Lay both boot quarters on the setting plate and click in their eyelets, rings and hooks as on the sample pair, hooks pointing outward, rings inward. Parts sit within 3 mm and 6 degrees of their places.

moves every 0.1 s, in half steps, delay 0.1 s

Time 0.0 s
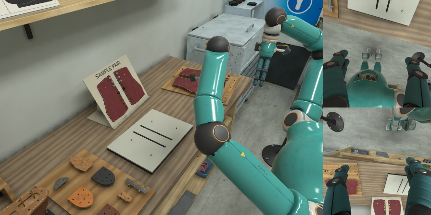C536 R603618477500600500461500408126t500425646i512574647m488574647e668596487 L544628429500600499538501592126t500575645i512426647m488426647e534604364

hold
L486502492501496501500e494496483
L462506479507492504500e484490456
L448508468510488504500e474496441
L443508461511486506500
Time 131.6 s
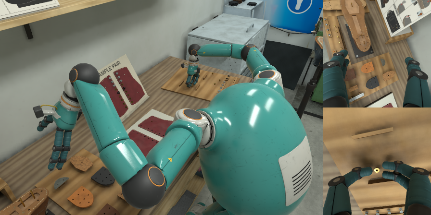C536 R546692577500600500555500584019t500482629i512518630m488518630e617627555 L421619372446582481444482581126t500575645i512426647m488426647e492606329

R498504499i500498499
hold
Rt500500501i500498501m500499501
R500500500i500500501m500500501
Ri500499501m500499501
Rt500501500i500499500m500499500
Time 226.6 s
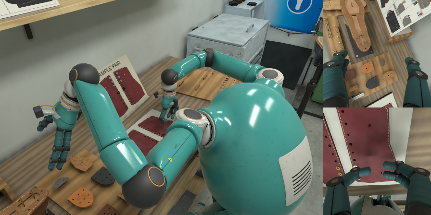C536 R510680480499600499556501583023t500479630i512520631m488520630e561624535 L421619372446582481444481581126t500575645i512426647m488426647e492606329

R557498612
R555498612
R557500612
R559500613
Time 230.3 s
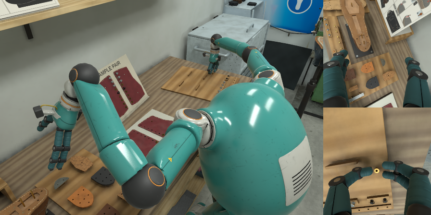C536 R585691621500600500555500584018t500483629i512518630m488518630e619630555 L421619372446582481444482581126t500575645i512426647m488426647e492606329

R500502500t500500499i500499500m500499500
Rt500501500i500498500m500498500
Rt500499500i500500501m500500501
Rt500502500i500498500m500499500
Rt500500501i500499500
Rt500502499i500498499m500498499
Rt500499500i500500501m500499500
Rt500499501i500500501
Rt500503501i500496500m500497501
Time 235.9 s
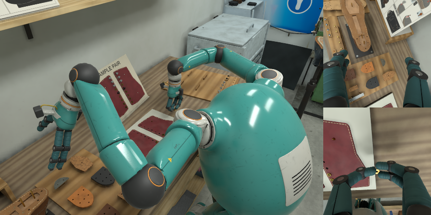C536 R512679492500600500555500584000t500489629i512505630m488509631e566624539 L421619372446582481444482580126t500575645i512426647m488426647e492606329

R439502393t500501500m500496498
R447506408
R458514423
R471524448
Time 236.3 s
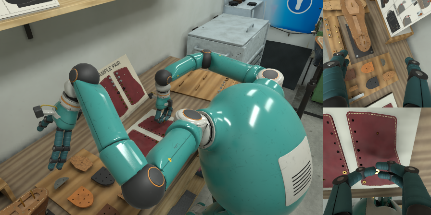C536 R500680471500600500555500584000t500489630i512505630m488508631e550625524 L421619372446582481444482580126t500575645i512426647m488426647e492606329

R482530470
R491528487
R499520498
R502512501
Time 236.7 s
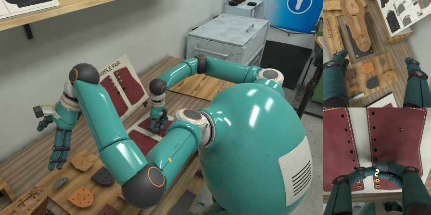C536 R496686465500600500555500584001t500489630i512505630m488508631e547627520 L421619372446582481444482581126t500575645i512426647m488426647e492607329

R500508500
R500504500
R500502500
hold
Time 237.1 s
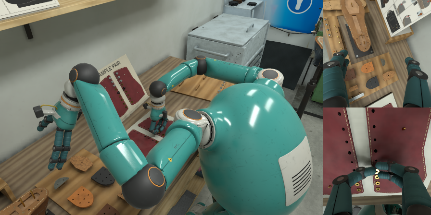C536 R496688465500600500555500584001t500489630i512505630m488508631e547628520 L421619372446582481444481581126t500575645i512426647m488426647e492607329

hold
R502502501t500503498i500499499
R502504501
R502506501
R500506500m500496498
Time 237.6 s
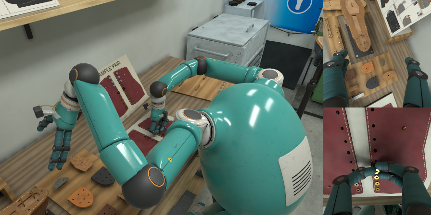C536 R497688465500600500555500584000t500489630i512505629m488508631e547629520 L421619372446582481444481580126t500575645i512426647m488426647e492607329

R500506500t500503499
hold
R500504500
hold
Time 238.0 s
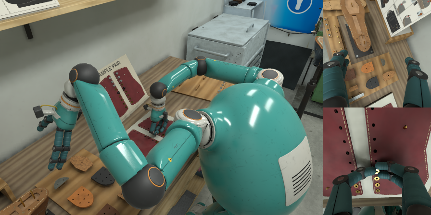C536 R497689465500600500555500584000t500489630i512504629m488508631e547629520 L421619372446582481444481580126t500575645i512426647m488426647e492607329

hold
R502500501
hold
hold
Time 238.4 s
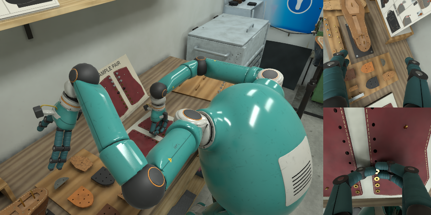C536 R497690465500600500555500584000t500489630i512504629m488508631e547629520 L421619372446582481444482580126t500575645i512426647m488426647e492607329

R500502500
R500504500m500497498
Rt500501499m500499499
Rt500499500i500501500m500501500
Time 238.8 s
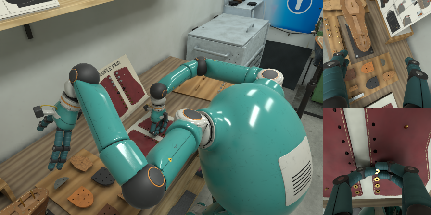C536 R497690465500600500555500584000t500489630i512504629m488508631e547630520 L421619372446582481444482580126t500575645i512426647m488426647e492607329

Rt500497500i500503500m500502500
Rt500496500i500504500m500504500
Rt500495500i500505500m500505500
Rt500497500i500507501m500505500
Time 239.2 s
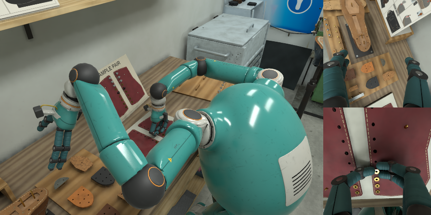C536 R497690465500600500555500584005t500486630i512507629m488511631e547630520 L421619372446582481444482581126t500575645i512426647m488426647e492607329

Ri500506501m500503500
hold
hold
hold
R500498500
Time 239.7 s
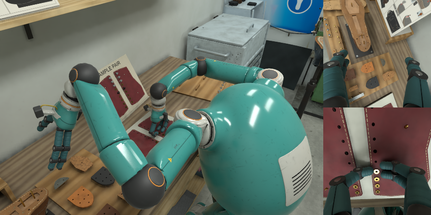C536 R497690465500600500555500584013t500484630i512514630m488514631e547630520 L421619372446582481444482580126t500575645i512426647m488426647e492607329

R500496500t500506500i500496501m500496500
Rm500495500
Rt500506500i500495500m500495500
Rt500500499i500494500m500495500
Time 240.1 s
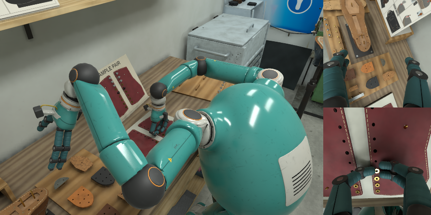C536 R497690465500600500555500584006t500488630i512511631m488511631e547629520 L421619372446582481444481580126t500575645i512426647m488426647e492607329

Rt500499499i500494500m500495500
Rt500501498i500500499m500499499
Rt500504498i500500498m500499498
Rm500499498
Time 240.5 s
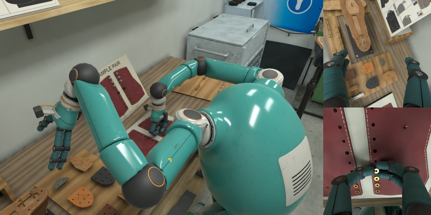C536 R497690465500600500555500584003t500487630i512506630m488509631e547629520 L421619372446582481444482581126t500575645i512426647m488426647e492607329

Rt500505498i500499499m500497498
R500504500t500504498
R499508502
R499512502
R501514502
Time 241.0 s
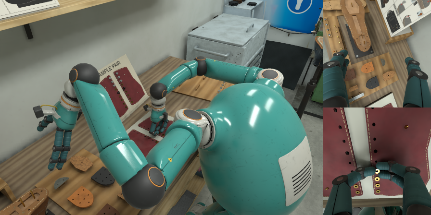C536 R497690465499600500555501584002t500489629i512506629m488510631e547630520 L421619372446582481444481580126t500575645i512426647m488426647e492607329

R501514502
hold
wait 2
R501506502
R501500502
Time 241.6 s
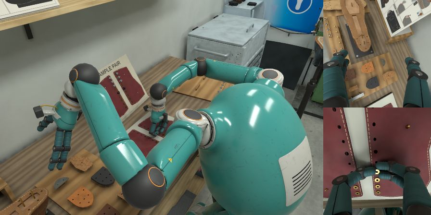C536 R497691465499600500555501584002t500489629i512506629m488510630e547630520 L421619372446582481444482580126t500575645i512426647m488426647e492607329

R501496502
R502492501
hold
R500496500
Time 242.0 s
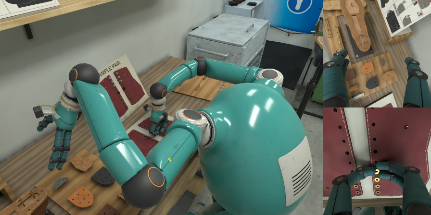C536 R497689465500600500555500584002t500489630i512506629m488509631e547629520 L421619372446582481444481580126t500575645i512426647m488426647e492607329

hold
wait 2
R499502502
R499504502
R502504501
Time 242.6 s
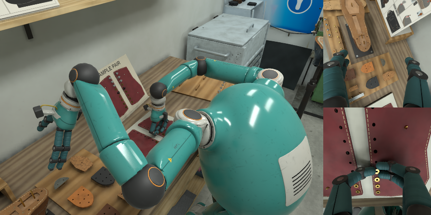C536 R497690465500600500555500584002t500489630i512506629m488509631e547629520 L421619372446582481444481580126t500575645i512426647m488426647e492607329

Rt500502499
R502502501t500501500m500499500
Rt500499500i500501500m500501500
Rt500498500i500502500m500503500
